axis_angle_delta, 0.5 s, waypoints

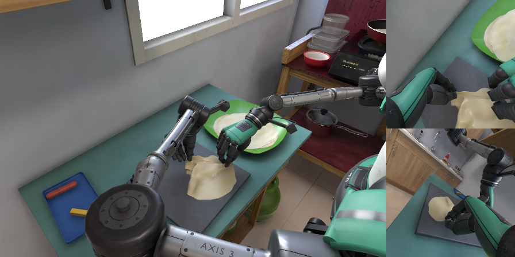R 418 -43 42, 8 40 -91, 19 89 41, 0, tips 15 40 124, 21 53 126, 4 52 125, -13 47 121, -28 49 109. L 520 29 53, -21 6 -98, -95 25 21, 0, tips 16 -39 126, 21 -52 126, 4 -49 126, -12 -47 122, -27 -49 110. Base. Camera 150 411 611, 51 -57 -65, -74 -67 0

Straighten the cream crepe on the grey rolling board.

right position: -0.1 0.1 0.3; rotation: 0.01 0.04 1.00 0.5; thumb: 0.1 0.9 -0.2; index: 0.0 -0.5 -0.2; middle: 0.0 -0.1 -0.1; ring: 0.0 0.0 0.0; little: 0.0 0.0 0.0
left position: 0.1 0.3 0.2; rotation: -0.39 -0.44 -0.81 1.2; thumb: 0.0 -1.2 -0.4; index: -0.1 0.6 -0.2; middle: 0.0 0.4 -0.2; ring: 0.0 0.0 0.0; little: 0.0 0.0 0.0
base: 0.0 0.0 0.0
